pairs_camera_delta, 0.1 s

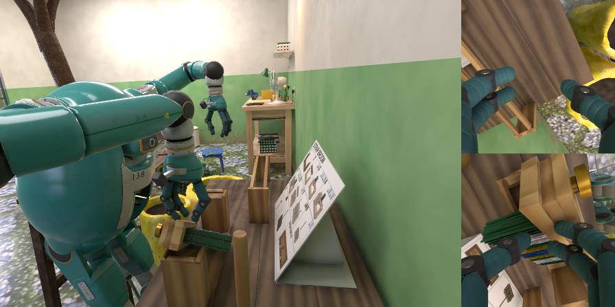R -93 135 598, 6 94 33, -91 -9 41, 19, tips 0 -16 145, 12 24 147, -12 17 146. L -49 -86 1076, 6 96 28, -74 -14 66, 46, tips 0 32 145, 12 -31 146, -12 -31 146. Base. Camera 504, -6 -96 -28

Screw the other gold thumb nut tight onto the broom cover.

R: position x=+1 y=+2 z=-2 rotation rx=-0.2 ry=+0.3 rz=-0.1 grip=-9 thumb thumb_x=+0 thumb_y=+5 thumb_z=+0 index index_x=+0 index_y=-7 index_z=-1 middle middle_x=+0 middle_y=-4 middle_z=+0 | L: position x=+0 y=+0 z=+0 grip=+1 thumb thumb_x=+0 thumb_y=+0 thumb_z=+0 index index_x=+0 index_y=-1 index_z=+0 middle middle_x=+0 middle_y=+0 middle_z=+0 | base forward=+0 left=+0 turn_left=+0.0
